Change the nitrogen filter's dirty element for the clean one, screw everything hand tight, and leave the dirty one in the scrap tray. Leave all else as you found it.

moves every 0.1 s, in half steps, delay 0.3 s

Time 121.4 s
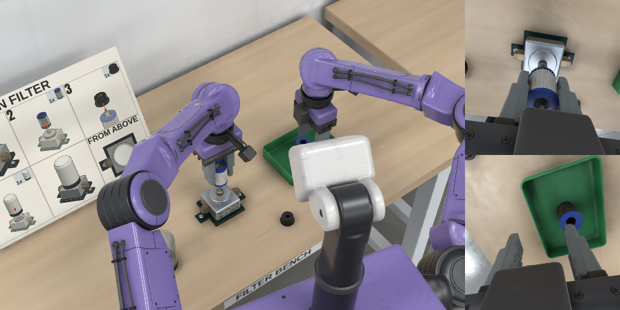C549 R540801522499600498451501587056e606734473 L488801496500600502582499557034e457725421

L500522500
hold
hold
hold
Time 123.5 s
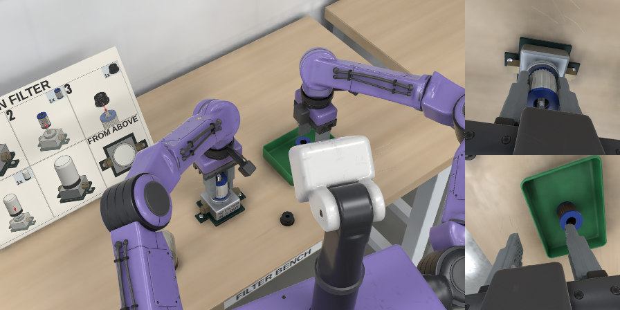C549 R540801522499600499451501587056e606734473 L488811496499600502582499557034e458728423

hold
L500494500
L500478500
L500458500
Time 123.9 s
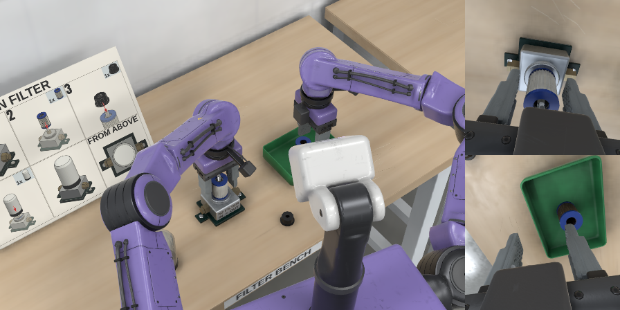C549 R540801522499600498451501587056e606734473 L487811496499600502582499557056e458728423

L500442500
L500438498e497480488
L500436498
L496438496
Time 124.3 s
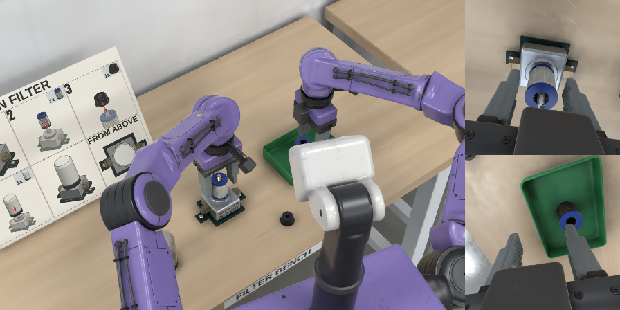C549 R540801522499600498451501587056e606734473 L488806496499600502582499557056e458726422

L478440478
L463448457
L465464457
L477480472
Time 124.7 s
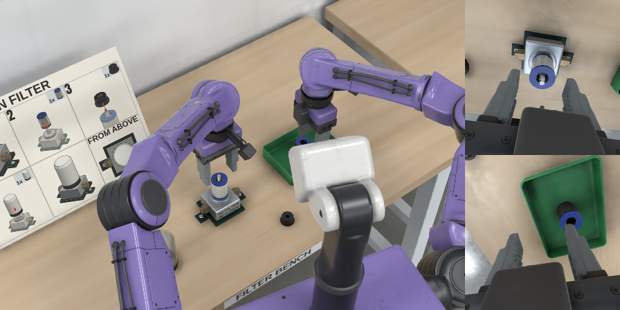C549 R540801522499600498451501587056e606735473 L487795495499600502582499557056e457722419

hold
hold
hold
hold
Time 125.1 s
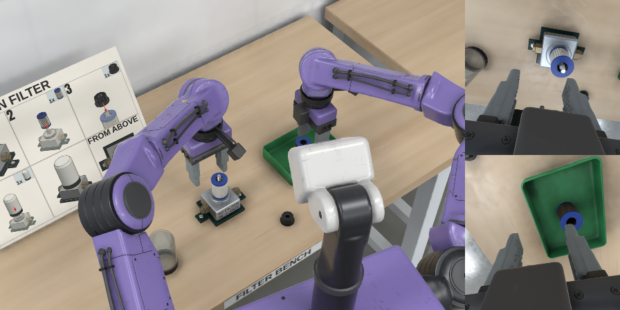C549 R540801522499600499451501587056e606735473 L482790490500600503582499557056e452717414

R487502469500494500497 L473502471500500500504
R476506440500486500504 L448502443500500500509e443474456
R465510415500482500500 L426502421
R460510406500480500497e510494495 L421502412500500498504
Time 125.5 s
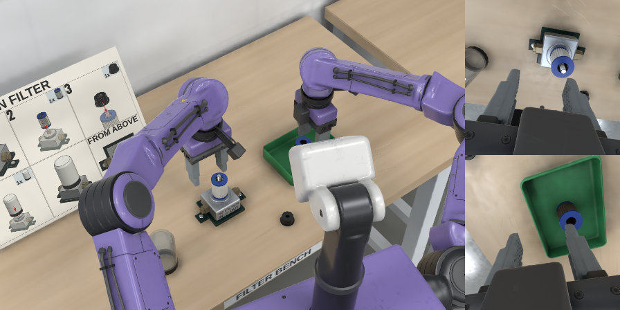C549 R540801522499600498451501587053e606735473 L482791489499600502582499557060e452716413

R462510405500480500500 L420504410
R464512407500480500497 L424506409498500500504
R465512409500480500500 L425504411e435486418
R464514407498480500500 L423504411498500500505
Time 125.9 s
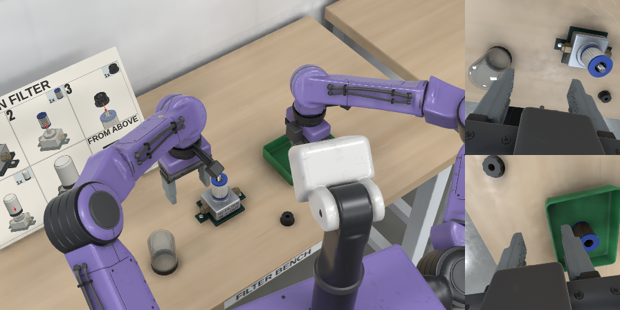C549 R534803507499600499441500581047e607733472 L469791476500600503582498557069e439711402

R465530415498484500500 L421502412
R471548429498486500500e481512510 L423504413e443504411
R481560454 L435504430
R492560477 L450506447
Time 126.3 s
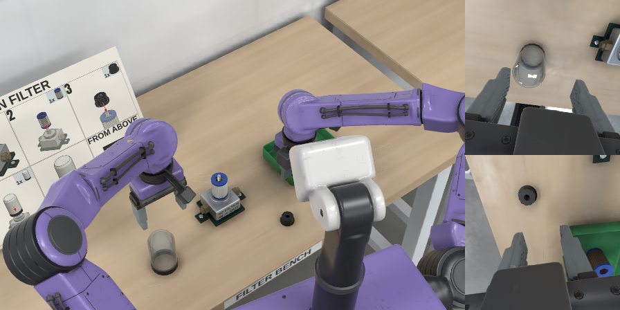C549 R528805493500600499433501574044e606732472 L456792462500600503582498557078e428709387

R497556492 L462506462
R500550498 L467506469
R500534500 L478504478
R500518500 L487502487
